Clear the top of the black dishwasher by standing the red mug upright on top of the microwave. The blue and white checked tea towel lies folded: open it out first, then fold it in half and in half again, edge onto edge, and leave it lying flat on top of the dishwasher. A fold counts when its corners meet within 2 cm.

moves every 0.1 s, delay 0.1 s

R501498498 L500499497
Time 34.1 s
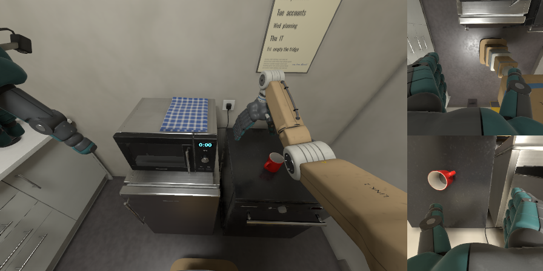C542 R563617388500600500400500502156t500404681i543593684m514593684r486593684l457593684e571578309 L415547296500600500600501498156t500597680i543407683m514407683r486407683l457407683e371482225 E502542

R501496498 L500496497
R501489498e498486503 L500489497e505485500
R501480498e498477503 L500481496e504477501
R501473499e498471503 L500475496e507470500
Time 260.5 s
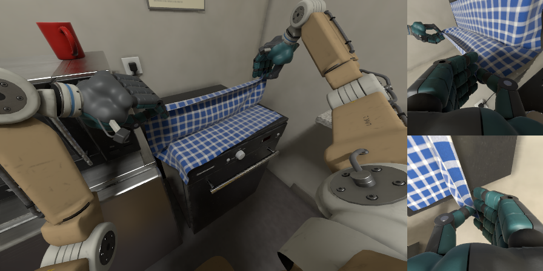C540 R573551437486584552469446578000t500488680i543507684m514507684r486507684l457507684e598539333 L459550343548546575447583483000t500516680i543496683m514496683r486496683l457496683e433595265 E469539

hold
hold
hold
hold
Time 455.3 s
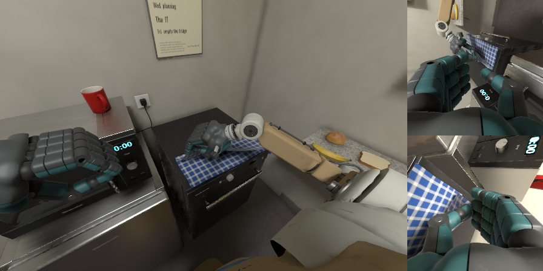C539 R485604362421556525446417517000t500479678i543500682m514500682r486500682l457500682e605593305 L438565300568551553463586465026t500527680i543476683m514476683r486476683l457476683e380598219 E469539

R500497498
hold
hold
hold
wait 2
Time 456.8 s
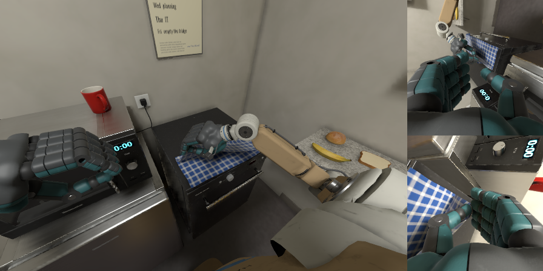C539 R480604360421556526447417517000t500479678i543500682m514500682r486500682l457500682e598600304 L438565300568551552463586465026t500527680i543476683m514476683r486476683l457476683e380598219 E469539

hold
hold
hold
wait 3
R499494506
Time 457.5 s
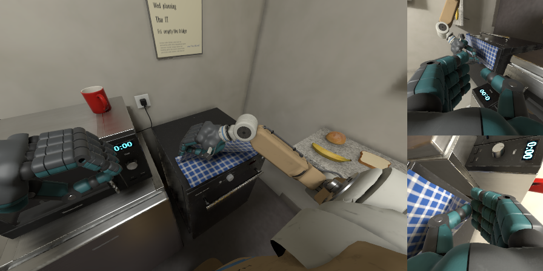C539 R479604359421556526447417517000t500479678i543500682m514500682r486500682l457500682e596602304 L438565300568551552463586465026t500527680i543476683m514476683r486476683l457476683e380598219 E469539

R497490515
R496489522
R495490524
R496494524
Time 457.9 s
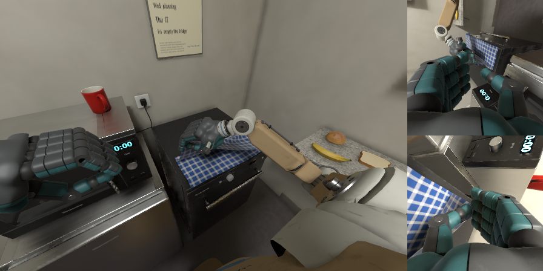C539 R478601365421556525447417517000t500479678i543500682m514500682r486500682l457500682e594600309 L438565300568551553463586465026t500527680i543476683m514476683r486476683l457476683e380598219 E469539

R496500520
R497511510
R498521500t500504498i500498499m500498499r500498499l500498499
R499527495t500502499
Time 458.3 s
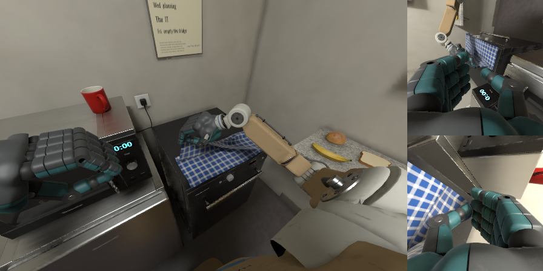C540 R477602374421556525446417517000t500479678i543500682m514500682r486500682l457500682e589601312 L438565300568551552463586465026t500527680i543476683m514476683r486476683l457476683e380598218 E469539

R499528494t500501500i500499500m500499500r500499500l500499500
R499527494
R499524493
R500521489
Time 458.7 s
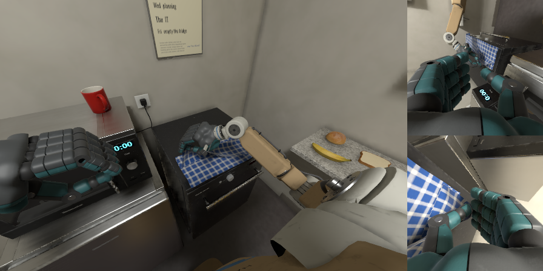C539 R476615372421556525447417517000t500479678i543500682m514500682r486500682l457500682e585609304 L438565300568551552463586465026t500527680i543476683m514476683r486476683l457476683e380598219 E469539

R501518485
R503515481
R504513480
R505512479
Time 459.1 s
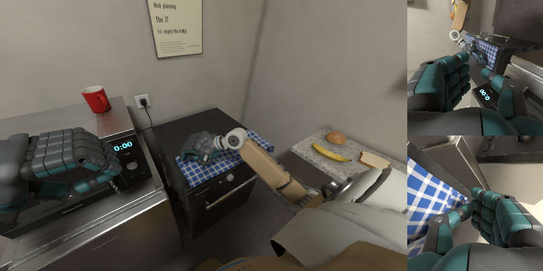C539 R476624367421556526447417517000t500479678i543500682m514500682r486500682l457500682e584615295 L438565300568551552463586465026t500527680i543476683m514476683r486476683l457476683e380598219 E469539

R505512479
R505511480
R505510482
R505509483
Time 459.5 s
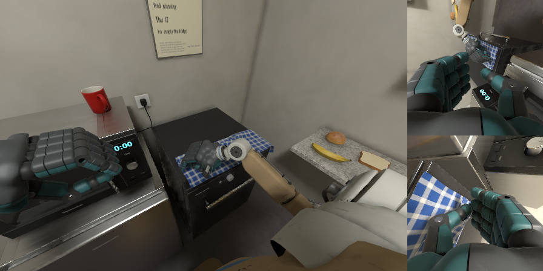C539 R479629359421556526447417517000t500479678i543500682m514500682r486500682l457500682e586618285 L438565300568551552463586465026t500527680i543476683m514476683r486476683l457476683e380598219 E469539

R505508485
R505507485
R505507485
R505507486
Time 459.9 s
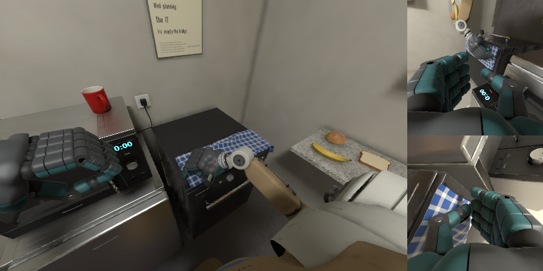C539 R481633352421556526447417517000t500479678i543500682m514500682r486500682l457500682e587620277 L438565301568551552463586465026t500527680i543476683m514476683r486476683l457476683e380598219 E469539

R505506486
R505505486
R505504487
R503502492
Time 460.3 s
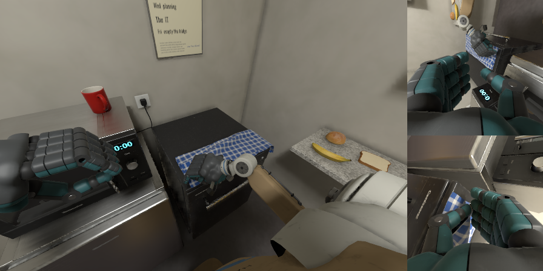C539 R483637347421556526447417517000t500479678i543500682m514500682r486500682l457500682e588620269 L438565301568551552463586465026t500527680i543476683m514476683r486476683l457476683e380598219 E469539

hold
hold
hold
hold
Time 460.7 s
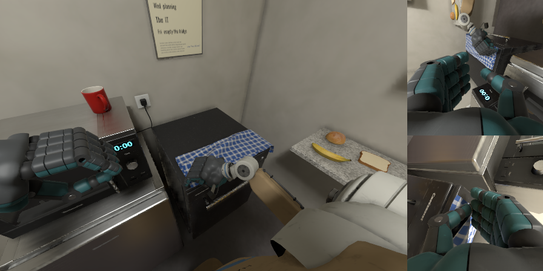C539 R483638345421556526447417517000t500479678i543500682m514500682r486500682l457500682e588620267 L438565301568551552463586465026t500527680i543476683m514476683r486476683l457476683e380598219 E469539

hold
hold
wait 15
R500492498
R500485496
